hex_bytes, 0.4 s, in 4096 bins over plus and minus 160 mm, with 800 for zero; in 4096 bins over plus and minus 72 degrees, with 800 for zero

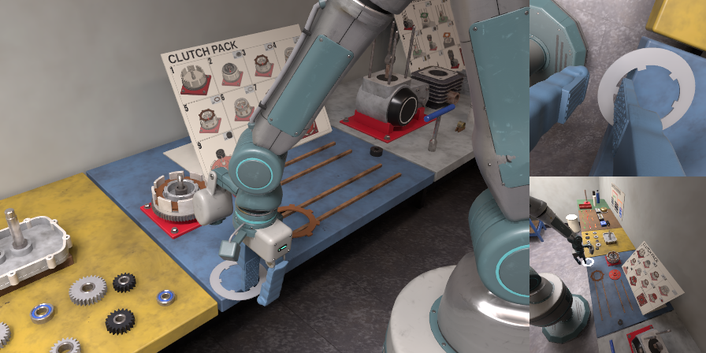R -15 573 589, -4 100 6, -68 -7 73, 30. Base. Camera 584, 1 52 85, 100 -1 0

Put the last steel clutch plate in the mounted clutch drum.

8097B67FE800800800AC0800800800
